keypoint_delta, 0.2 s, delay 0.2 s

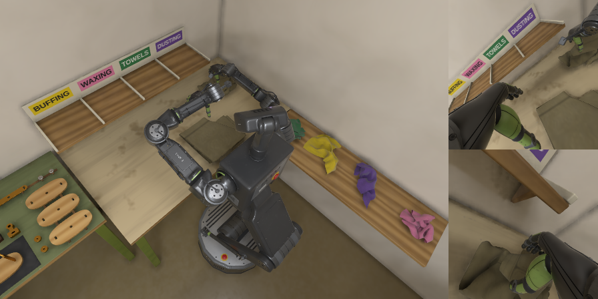R 20 1203 1306, -9 98 17, -47 -19 86, 72, tips 15 3 125, 21 90 126, 4 91 125, -12 92 122, -27 91 109. L -43 1020 893, 0 100 0, 71 0 -71, 96, tips 15 12 123, 21 -106 124, 4 -106 125, -13 -107 122, -28 -104 102. Base. Camera 1318, 6 84 54, 100 -7 0

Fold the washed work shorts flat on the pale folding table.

R497510502505501496500501504t500500500i500500500m500500500r500500500l500502499 L500500500 B500500500
